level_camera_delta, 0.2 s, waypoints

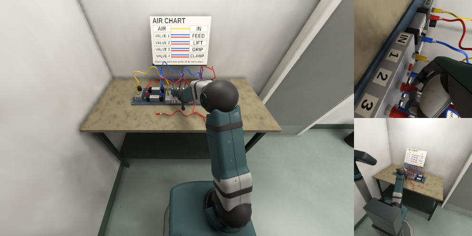R 21 548 736, 39 55 74, -88 -1 47, 1, tips 14 36 105, 18 58 108, 6 45 62. Base. Head 0 49. Camera 1473, 0 75 66, 100 0 0

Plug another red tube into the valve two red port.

R500510500499500499499t506520487i505479485m500500500 B500500500 E500500
